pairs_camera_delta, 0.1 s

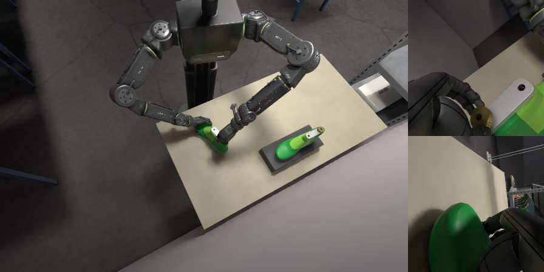R -3 -44 1167, 42 64 64, 71 -67 21, 81, tips 11 -10 103, 17 88 105, 3 87 106, -11 83 102, -23 82 89. L 99 5 1008, -3 36 93, 81 -55 23, 22, tips 12 -23 104, 20 -58 105, 5 -57 104, -8 -35 48, -18 -34 43. Base. Camera 1099, 3 -37 -93

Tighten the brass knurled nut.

R: position x=+0 y=+2 z=+2 rotation rx=+0.0 ry=+0.0 rz=+0.3 grip=-11 thumb thumb_x=+3 thumb_y=+12 thumb_z=+3 index index_x=+1 index_y=-8 index_z=+2 middle middle_x=+1 middle_y=-3 middle_z=+1 ring ring_x=+0 ring_y=-3 ring_z=+1 little little_x=+0 little_y=+0 little_z=+0 | L: position x=-1 y=+3 z=-1 rotation rx=-0.6 ry=+2.1 rz=+6.0 grip=-15 thumb thumb_x=+3 thumb_y=-19 thumb_z=-6 index index_x=-1 index_y=+13 index_z=-3 middle middle_x=+0 middle_y=+9 middle_z=-3 ring ring_x=+0 ring_y=+0 ring_z=+0 little little_x=+0 little_y=+0 little_z=+0 | base forward=+0 left=+0 turn_left=+0.0
